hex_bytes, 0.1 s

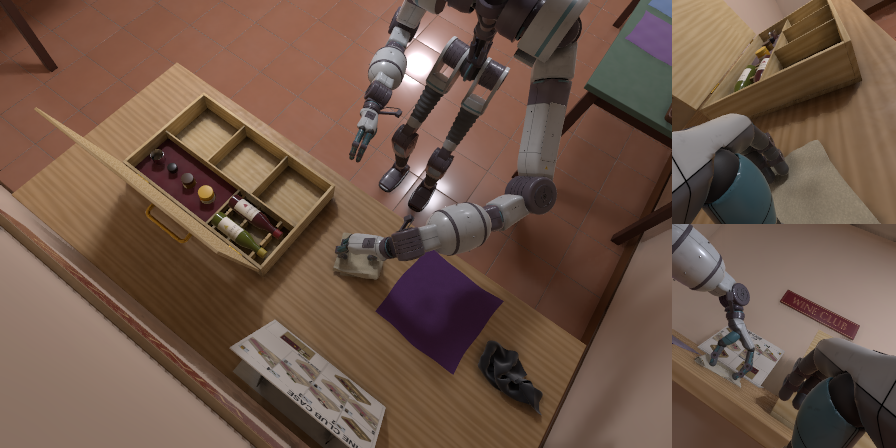R 189 1343 862, -29 64 -71, -24 -77 -59, 60, tips 21 18 153, 30 98 155, 6 98 155. L 183 1356 485, -1 100 0, 98 1 -19, 62, tips 22 -17 153, 30 -100 154, 6 -100 154. Base. Camera 2197, 7 91 40, 100 -8 0

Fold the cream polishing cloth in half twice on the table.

8008008008008008007E880080080080080080080080080081E7F98018077FF79F79480380E80A80080B80D800800800800800800
